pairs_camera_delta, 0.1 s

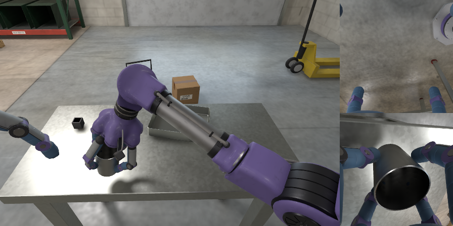R -188 132 588, -42 74 53, -74 -61 27, 64, tips 0 -47 178, 45 0 178, 0 37 178, -39 0 179. L -288 96 271, 0 77 64, 86 -33 40, 195, tips 0 110 179, 110 0 179, 0 -110 179, -110 0 179. Camera 576, 0 -77 -64

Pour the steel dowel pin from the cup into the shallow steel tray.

R: position x=+1 y=+1 z=-1 rotation rx=-0.1 ry=+0.0 rz=-0.2 grip=-15 thumb thumb_x=+0 thumb_y=+7 thumb_z=-2 index index_x=-10 index_y=+0 index_z=-3 middle middle_x=+0 middle_y=-9 middle_z=-3 ring ring_x=+10 ring_y=+0 ring_z=-4 | L: position x=+0 y=+0 z=+0
